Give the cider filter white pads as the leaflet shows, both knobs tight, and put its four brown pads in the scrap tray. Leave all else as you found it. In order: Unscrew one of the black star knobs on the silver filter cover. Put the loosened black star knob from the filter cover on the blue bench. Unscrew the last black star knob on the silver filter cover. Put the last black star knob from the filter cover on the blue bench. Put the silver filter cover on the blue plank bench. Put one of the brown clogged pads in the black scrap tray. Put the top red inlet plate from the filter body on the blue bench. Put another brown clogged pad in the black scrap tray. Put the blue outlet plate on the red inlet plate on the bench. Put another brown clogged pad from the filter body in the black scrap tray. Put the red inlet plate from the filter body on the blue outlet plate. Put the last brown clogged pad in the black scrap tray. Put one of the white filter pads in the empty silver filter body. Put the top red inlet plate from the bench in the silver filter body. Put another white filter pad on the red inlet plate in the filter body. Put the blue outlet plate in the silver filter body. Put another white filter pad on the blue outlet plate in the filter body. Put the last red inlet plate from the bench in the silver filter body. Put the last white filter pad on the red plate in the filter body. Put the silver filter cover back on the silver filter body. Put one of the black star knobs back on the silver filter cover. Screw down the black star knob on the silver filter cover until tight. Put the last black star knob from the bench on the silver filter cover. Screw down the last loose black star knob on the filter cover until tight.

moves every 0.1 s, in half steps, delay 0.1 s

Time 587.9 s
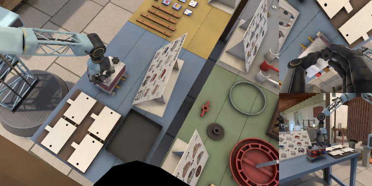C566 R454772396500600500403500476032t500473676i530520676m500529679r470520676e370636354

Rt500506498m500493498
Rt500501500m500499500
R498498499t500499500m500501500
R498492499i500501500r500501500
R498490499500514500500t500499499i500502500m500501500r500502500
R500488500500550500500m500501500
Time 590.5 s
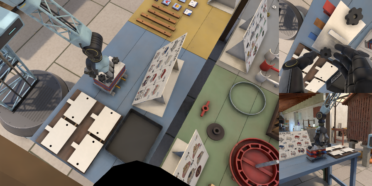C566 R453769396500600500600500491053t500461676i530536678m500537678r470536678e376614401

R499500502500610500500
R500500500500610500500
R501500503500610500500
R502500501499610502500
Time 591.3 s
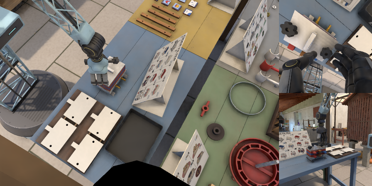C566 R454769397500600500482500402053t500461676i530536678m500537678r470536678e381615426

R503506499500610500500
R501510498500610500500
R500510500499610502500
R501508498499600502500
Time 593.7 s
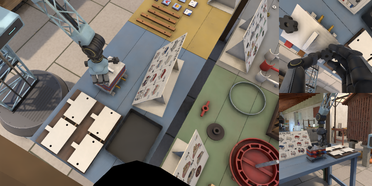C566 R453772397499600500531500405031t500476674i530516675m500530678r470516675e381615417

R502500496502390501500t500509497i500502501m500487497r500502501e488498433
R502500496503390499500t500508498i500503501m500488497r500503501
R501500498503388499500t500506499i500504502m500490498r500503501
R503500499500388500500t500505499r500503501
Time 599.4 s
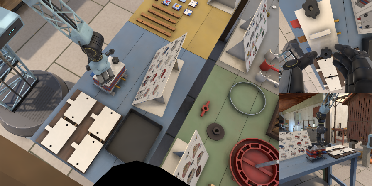C566 R453769397500600500555500416052t500462676i530536678m500537678r470537678e378613413

R502500501500610500500
R500500500500610500500
R501502498499610502500
R501504498497610501500
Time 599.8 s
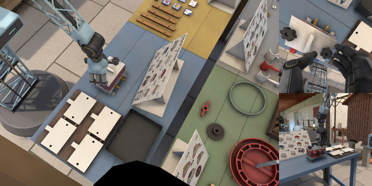C566 R454769396500600501471501404052t500462676i530536678m500537678r470537678e381615426

R502508501497610501500
R500510500498610499500
R501510498500608500500
R501506498500578500500
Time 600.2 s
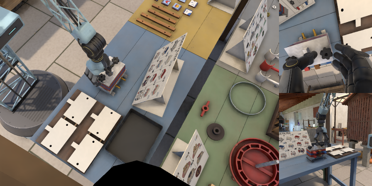C566 R454771396500600500412500453052t500462676i530536678m500537678r470537678e384619437

R500504500500536500500
hold
R499500497500500500500
hold
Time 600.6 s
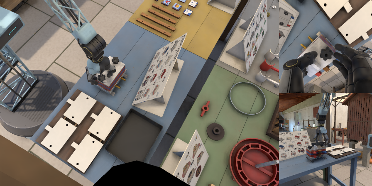C566 R454771396500600501403500477052t500462676i530536678m500537678r470537678e385620439

hold
Rt500502500i500498500m500497500r500498500
R500502500t500506500i500494500m500494500r500494500
Rt500509500i500491500m500490500r500491500
R500502500500492500500t500511500i500489500m500489500r500489500
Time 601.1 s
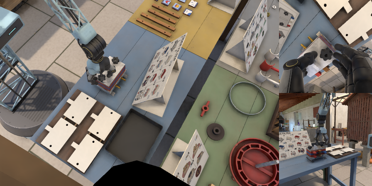C566 R454772396500600500403500477046t500464676i530533678m500533678r470533678e385620439

R497502501500458500500t500502500i500501500m500499500r500500499
R499500502500420500500t500502499i500502500m500499499r500501500
R500500500500396500500t500504498i500501499m500497498r500501499
R500500500500392500500t500506497m500495498
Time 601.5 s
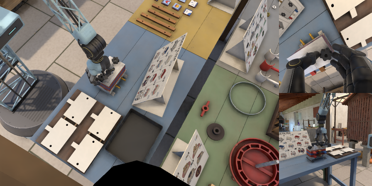C566 R454772396500600500418500443039t500469676i530530678m500532679r470529678e384618433

R500500500500392500500t500508498i500495499m500492498r500495499
R500498500501390498500e487486437
R498498499503388499500
R499498497502388501500i500498500m500490499r500498500
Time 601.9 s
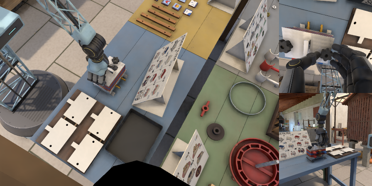C566 R453772397500600500481500402037t500472675i530526677m500532678r470526677e382616422

R501498498500388500500t500507498i500498500
R500498500501388498500r500499500
R500500500503386499500r500499500
R499500497502386501500t500507498i500499500m500490498r500498500
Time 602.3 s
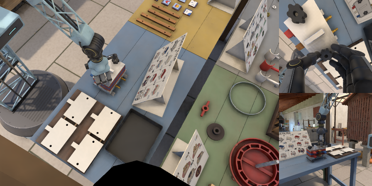C566 R453772396500600500556500417035t500472675i530524677m500531679r470524677e379614411

R501500498500388500500i500499500
R501500498500388500500t500508498
R501500498502388501500i500499500
R501500498502388501500
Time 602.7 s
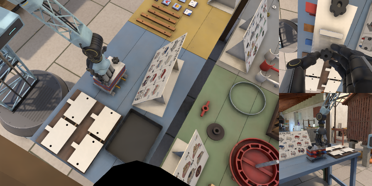C566 R453772396500600499598500483035t500472675i530523677m500530679r470523677e377615400

R500500500502388501500
R500500500500388500500
R502500501500390500500
R502500501500392500500
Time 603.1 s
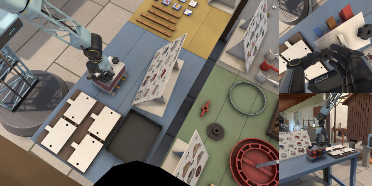C566 R453772395500600500582500558035t500472675i530523677m500530679r470522677e375617389

R502502501500392500500
R502500501500392500500
R502500501502394501500t500509498e493524438
R502502501501396503500
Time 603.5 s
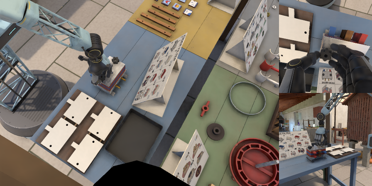C566 R453771395501600499529500596035t500471675i530523677m500529679r470522677e374619381

R502502501500396500500
R501502503500396500500t500509498i500499500m500490498r500499500
R498502504500398500500
R499502502500398500500
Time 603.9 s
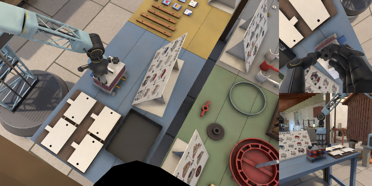C566 R454771395500600500449500586033t500472676i530522677m500529679r470522677e372625367

R498500504500400500500
R499502502500400500500t500509497i500499500m500490497r500499500e491536448
R499502502500402500500
R497500501502404501500
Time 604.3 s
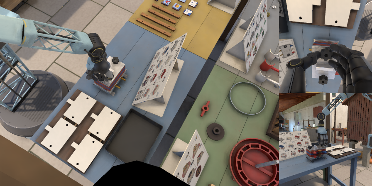C566 R454771396501600500405501532033t500473675i530521677m500529679r470521677e370632358

R499492502500432500500
R499480502500470500500
R499468502
R498464499t500506498
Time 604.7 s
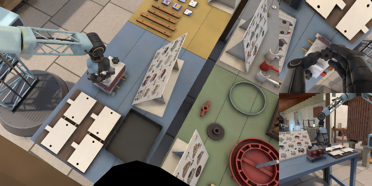C566 R454769396500600500400500493032t500474675i530521677m500530679r470521677e368633354

R499474497t500503500i500502501m500491498r500502501
R500486500t500502500
hold
Rm500492498
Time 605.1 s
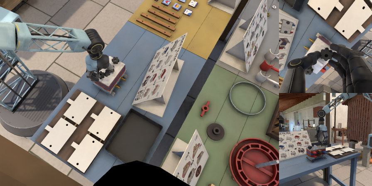C566 R454764396500600500400500494033t500472676i530522677m500529679r470522677e367631355

Rt500504499i500501500r500501500
R501498498500510500500
R507494494500536500500
R515488491500566500500
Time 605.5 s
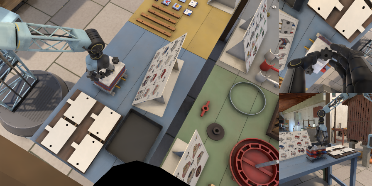C566 R454764396500600500400500499033t500472676i530523678m500529679r470523678e367630356

R521484487500590500500t500506499i500499500m500492498r500499500
R524484486500600500500t500507498e511478540
R522488486500604500500t500508498m500491498e512480541
R522492486500606500500t500508497i500498499m500490497r500498499e514482541
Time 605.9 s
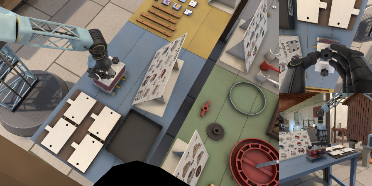C566 R459761393500600500418500558033t500473676i530523678m500529679r470522678e369626363

R523494488500608500500
R521498487500606500500m500489497
R521502487500606500500t500507498i500499500r500499500
R521506487499606502500
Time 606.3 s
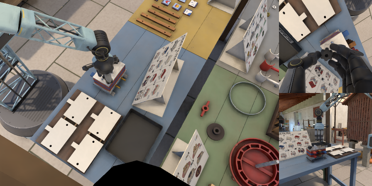C566 R462761391500600500471500596032t500474675i530521677m500530679r470521677e371623370

R522506486497606501500t500508498i500499500m500488497r500499500
R521508487498606499500
R519510487498606499500
R519514487500608500500t500507498m500489497
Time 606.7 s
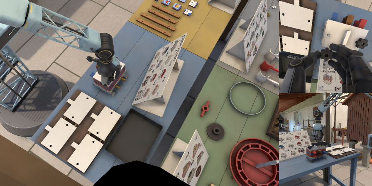C566 R467762388500600500552500585032t500474675i530520677m500530679r470520677e377622382

R522516486500608500500t500506498
R521518487498606499500
R521518487498606499500i500501500m500490497r500501500
R521520487498606499500m500489497e526514534
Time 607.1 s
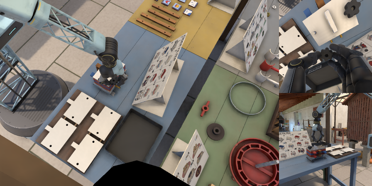C566 R471766385499600500597501526032t500474675i530520677m500530679r470520677e383624390

R522522486501606498500e527518532
R520524485501606498500m500488497e529520537
R520526489498606499500i500499500r500499500e532522541
R522528490498606499500t500507498e532524541
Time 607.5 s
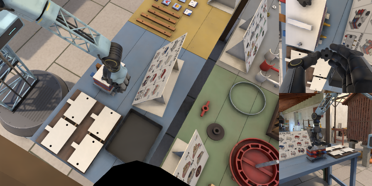C566 R475770383500600501592501461032t500474675i530521677m500530679r470521677e387627395

R520532489498606499500
R519534487500608500500
R520538489500608500500t500506498
R521546487498606499500
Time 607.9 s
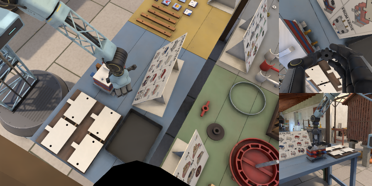C566 R480777381499600501532501405032t500474675i530520677m500529679r470520677e396635405

R521560487498606499500
R518572488498600499500i500501500m500489497r500501500
R514584489498576499500
R508584493498546499500t500505499
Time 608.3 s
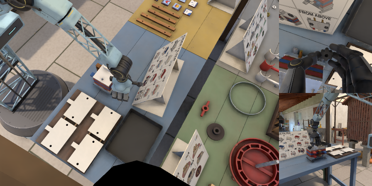C566 R484790378499600501461500408032t500474675i530520677m500529679r470520677e404647412

R502566495499522497500
R501542498t500506498m500488497
R500518500t500507498
Rt500506498m500490497
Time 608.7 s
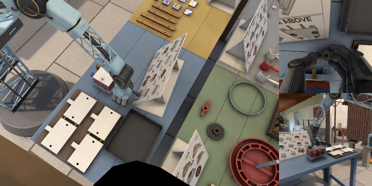C566 R485802377500600500448500414032t500473676i530521677m500529679r470521677e408654412

Rt500503500i500502501m500491498r500502501
Rt500502500
hold
Rt500502499i500500499m500496499r500500499
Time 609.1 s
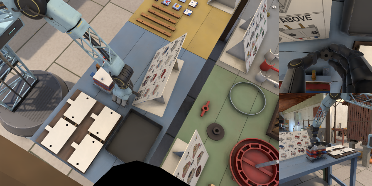C566 R485802377500600500449500414033t500472676i530522678m500528679r470522678e407654412

Rt500501499i500499499m500501500r500499499
R499498502t500500499
Ri500501500m500501500r500501500
Rt500499500m500501500
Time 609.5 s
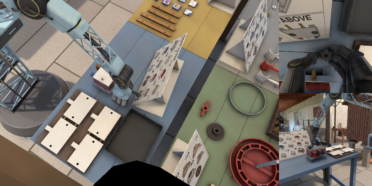C566 R485802378500600500449500414035t500472676i530522677m500530679r470522677e407654412

R500498500t500499500i500502500m500502500r500502500
R500478500t500495500i500506500m500506499r500506500
R500442500t500492500i500510501m500507499r500511501
R499408508500504500500t500490500i500512501m500507499r500512501
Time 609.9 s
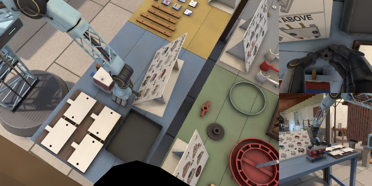C566 R485799378500600500449500414040t500470676i530525677m500533679r470525677e406650413

R495390522500506500500t500493500m500503500
R491390540502512501500m500501500
R485398559501518503500m500499500r500502500
R477416580499526502500
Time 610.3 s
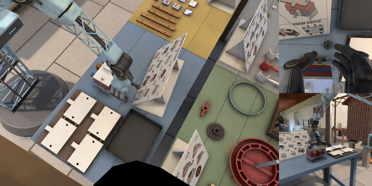C566 R484778383501600501444501417053t500462676i530535678m500538678r470535678e398636420

R469434604499532502500i500501500r500501500
R463454622499538502500
R463468630501542503500
R466484625501540503500
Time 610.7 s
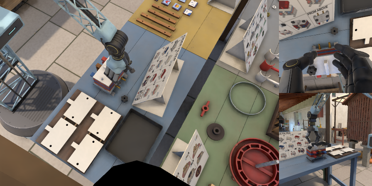C566 R478766401501600500428501430052t500462676i530536678m500537678r470536678e391627432

R471498610501534503500
R475514581499526502500
R486530546500516500500
R493540521
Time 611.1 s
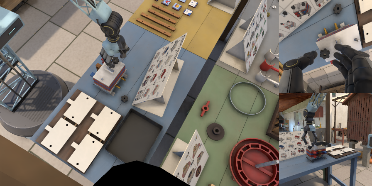C566 R472766424500600500413500451052t500462676i530536678m500537678r470536678e386623449

R498540505
R498530499
hold
hold
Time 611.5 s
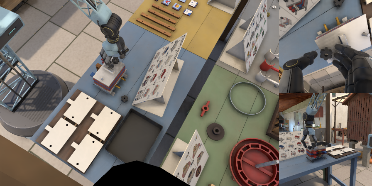C566 R471773426500600500412500452052t500462676i530536678m500537678r470536678e389626449

hold
hold
Rt500503500i500498500m500496500r500497500
Rt500507500i500494500m500493500r500494500
Rt500510500i500491500m500490500r500490500
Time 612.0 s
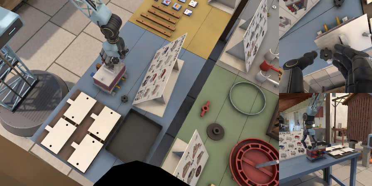C566 R471773425500600500412500452048t500464676i530534678m500534678r470534678e388626449

R500500500t500511500i500490500m500489500r500489500
Rt500505499i500498500m500497499r500498500
Rt500510497i500497499m500495498r500497499
Rt500516494i500494498m500491497r500495498
Rt500517494i500493498m500489497r500493498
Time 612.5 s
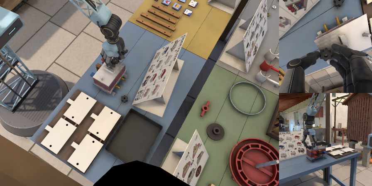C566 R471773425500600500412500452034t500472675i530527677m500529678r470527678e388626449

R498498499500478500500t500518494i500491498m500486497r500491498
R497498501500436500500m500485497
R497498501500404500500
R496498498500392500500t500515495i500498500m500483496
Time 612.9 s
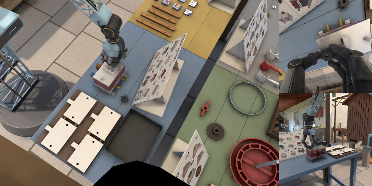C566 R472773426500600500428500430031t500476675i530517675m500530678r470517675e389625444

R496498498500390500500t500512497i500501501m500485497r500500501
R496498498502388501500t500509497i500502501m500487497r500502501e497488433
R497498497502388501500t500508497i500503501m500488497r500503501
R497498497502390501500t500506498i500503501m500489498r500503501
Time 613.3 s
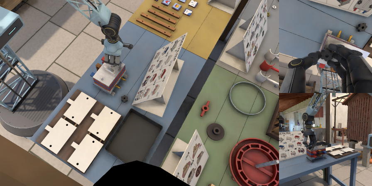C566 R471773426499600499497499400031t500476675i530518676m500530679r470517676e388623433

R499498497503390499500t500505499i500503501m500490498r500503501
R501498498503390499500t500504499i500503501r500503501
R501498498502390501500m500489498
R500500500500392500500
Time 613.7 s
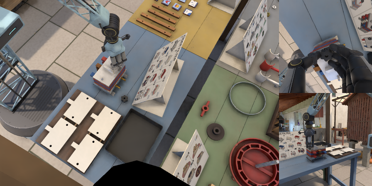C566 R470773425500600500568500427032t500474676i530521677m500529679r470521677e388623422

R500500500500392500500m500491497
R500498500502390501500m500492498
R500500500502390501500
R500500500502390501500
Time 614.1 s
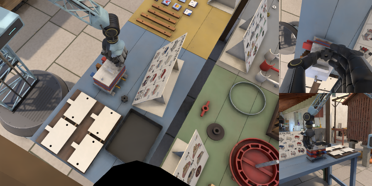C566 R470773425500600499600500495032t500473676i530521677m500529679r470521677e388624411

R500498500500392500500
R502500501500394500500
R502500501502396501500t500507498i500499500m500490498r500499500
R500500500502396501500e501520439
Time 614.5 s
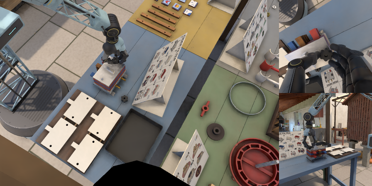C566 R471773424500600499582500557032t500473676i530521677m500528679r470522677e388625403

R499500502502396501500
R499500502500396500500
R499500502500398500500m500492498
R499500502500398500500t500507498i500501500r500501500
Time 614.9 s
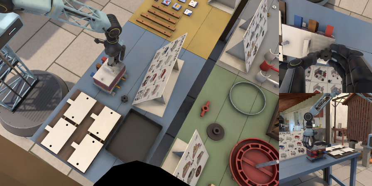C566 R471773424500600500514500599032t500473676i530521677m500528679r470521677e388630390

R499500502500400500500
R499500502500400500500t500506498m500493498
R499500502500400500500
R499500502502402501500m500492498e502534452
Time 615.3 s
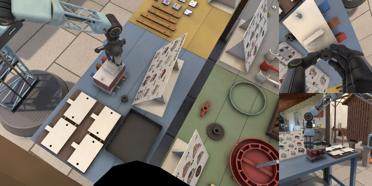C566 R471773424501600500446501584032t500472676i530521677m500528679r470521677e388635381

R499500502499404502500t500508498
R499500502500404500500i500499500r500499500
R499500502500404500500
R499500502500404500500m500491497e501536459
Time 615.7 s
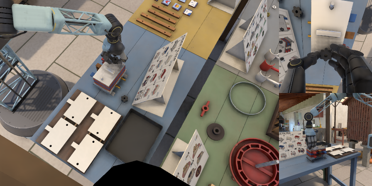C566 R472773425500600500405500531032t500473676i530521677m500528679r470521677e388641373

R499500502500404500500
R499500502500406500500t500506498i500501500m500492498r500501500
R497500501500434500500
R497500501500470500500
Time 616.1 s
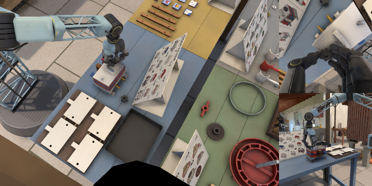C566 R472773425500600500404500473032t500473676i530521677m500528679r470521677e389647367

Rt500505499m500492498
Rt500506498
Rt500507498m500491497r500499500
Rt500504499m500495499
Rt500501500m500499500r500499500
R499496502t500499500m500501500r500501500
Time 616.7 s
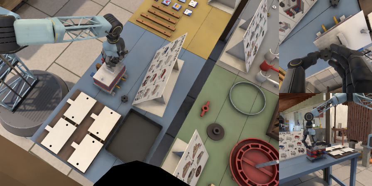C566 R471773425500600500408500460033t500472676i530522677m500528679r470521677e388648366

R499492502i500501500m500501500r500502500
R500490500500514500500t500499500i500502500m500501500r500503500
R498488499500548500500t500499500m500501500
R501488498500578500500t500496499i500505500m500504499r500505500
